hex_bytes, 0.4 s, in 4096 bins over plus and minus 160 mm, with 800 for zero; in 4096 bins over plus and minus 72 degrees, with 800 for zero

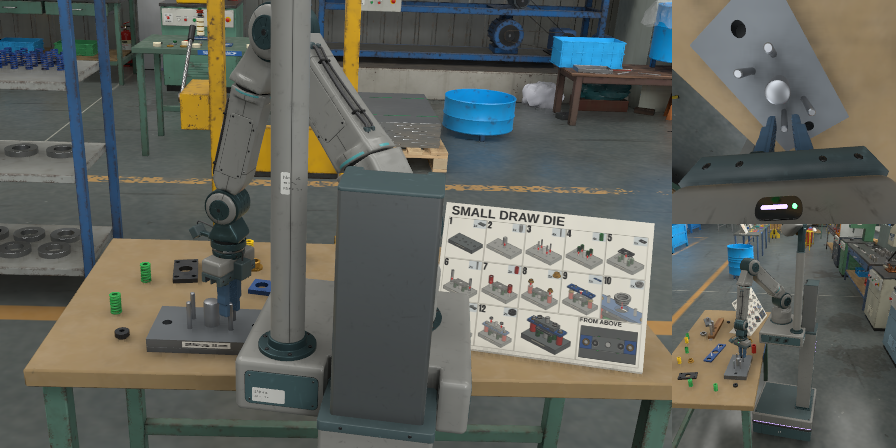R -191 728 1360, 0 100 0, 52 0 85, 22. Base. Camera 809, 1 37 93, 100 -3 0

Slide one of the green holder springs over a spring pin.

8BF7EE5C37FD80180FCD1800800800
